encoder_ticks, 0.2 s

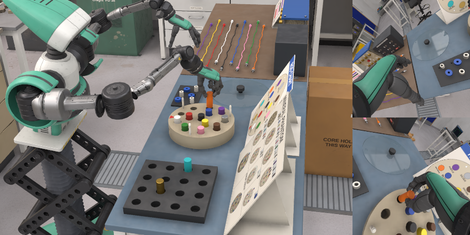R joints 101 2 -83 68 68 -68 38, 582 148 110, 0 0 -100, 85 52 0, 17, tips 15 32 124, 24 64 125, 5 64 125, -10 43 56, -22 42 51. L joints 100 100 -68 116 85 -78 25, 429 445 182, 0 0 -100, -99 -13 0, 96, tips 15 12 123, 21 -106 124, 4 -106 125, -13 -107 122, -28 -104 102. Torso joints 231. Base. Camera 849 -1539 1039, -20 83 -52, 98 20 -5
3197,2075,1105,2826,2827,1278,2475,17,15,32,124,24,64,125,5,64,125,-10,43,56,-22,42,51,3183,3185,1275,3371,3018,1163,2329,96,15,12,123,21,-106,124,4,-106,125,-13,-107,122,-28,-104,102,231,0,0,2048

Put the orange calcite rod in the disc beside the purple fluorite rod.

3188,2078,1100,2830,2819,1285,2478,2,16,50,118,22,55,122,5,56,122,-10,43,56,-22,42,51,3183,3184,1275,3371,3018,1163,2329,96,15,12,123,21,-106,124,4,-106,125,-13,-107,122,-28,-104,102,231,0,0,2048
